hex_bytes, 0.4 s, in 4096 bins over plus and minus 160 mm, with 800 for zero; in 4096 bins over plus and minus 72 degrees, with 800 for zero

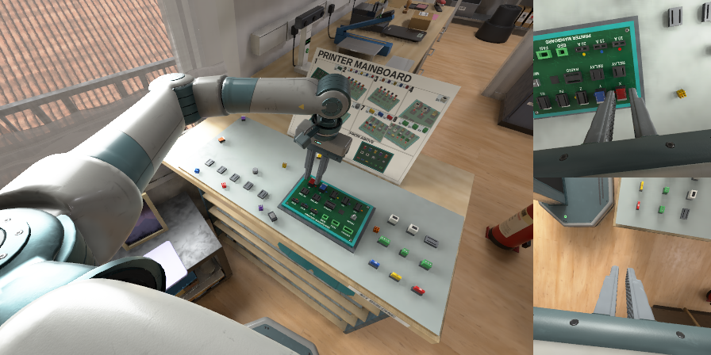R 432 337 31, 0 100 0, 58 0 81, 13. L 134 522 428, 0 100 0, -82 0 58, 23. Base. Camera 1425, 0 78 63, 100 0 0

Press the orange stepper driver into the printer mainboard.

800800800800800800E60812BE27D37FA7FF658C88800800800
